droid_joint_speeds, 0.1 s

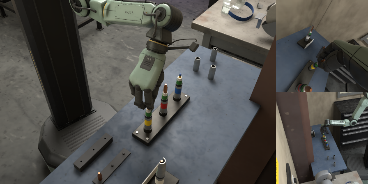R joints -14 19 85 -37 -97 77, 638 20 155, 1 1 -100, 35 -94 -1, 0, tips 21 47 148, 31 65 150, 8 66 150, -14 52 67. Torso joints 844. Base. Camera 1077 -351 767, -57 43 -70, 60 80 0

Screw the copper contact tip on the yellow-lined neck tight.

[0.01, 0.53, -0.85, 0.08, -0.68, 1.46, 1.00, 0.000, 0.000, 0.000, 0.000, 0.000, 0.000, 0.000, 0.000, 0.000, 0.000, 0.000, 0.000, 0.000, 0.000, 0.000, 0.00]
